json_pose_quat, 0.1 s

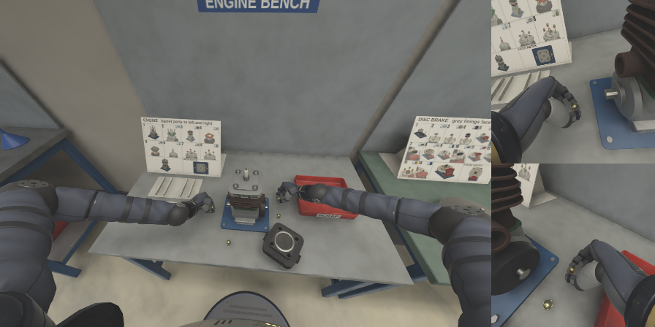R 562 -115 36, -11 40 -91, 97 26 0, 4, tips 15 33 124, 16 60 125, 7 44 63, -10 43 56, -22 42 51. L 489 186 39, 11 -40 -91, -96 -26 0, 5, tips 15 -32 124, 16 -59 125, 6 -45 63, -10 -43 56, -22 -42 51. Base. Head 5 46. Camera 131 7 704, 70 6 -72, 8 -100 0
{"right": {"position": [0.562, -0.115, 0.036], "rotation": [0.167, -0.595, -0.776, -0.129], "gripper": 0.004, "thumb": [0.015, 0.033, 0.124], "index": [0.016, 0.060, 0.125], "middle": [0.007, 0.044, 0.063], "ring": [-0.010, 0.043, 0.056], "little": [-0.022, 0.042, 0.051]}, "left": {"position": [0.489, 0.186, 0.039], "rotation": [0.127, 0.777, -0.594, 0.167], "gripper": 0.005, "thumb": [0.015, -0.032, 0.124], "index": [0.016, -0.059, 0.125], "middle": [0.006, -0.045, 0.063], "ring": [-0.010, -0.043, 0.056], "little": [-0.022, -0.042, 0.051]}, "base": [0.000, 0.000, 0.000], "head": [0.083, 0.798]}

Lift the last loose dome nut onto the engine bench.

{"right": {"position": [0.562, -0.115, 0.018], "rotation": [0.166, -0.595, -0.775, -0.129], "gripper": 0.000, "thumb": [0.016, 0.047, 0.120], "index": [0.018, 0.047, 0.120], "middle": [0.007, 0.045, 0.063], "ring": [-0.011, 0.042, 0.056]}, "left": {"position": [0.489, 0.186, 0.020], "rotation": [0.127, 0.777, -0.593, 0.167], "gripper": 0.000, "thumb": [0.016, -0.045, 0.120], "index": [0.017, -0.047, 0.120], "ring": [-0.011, -0.042, 0.056]}}
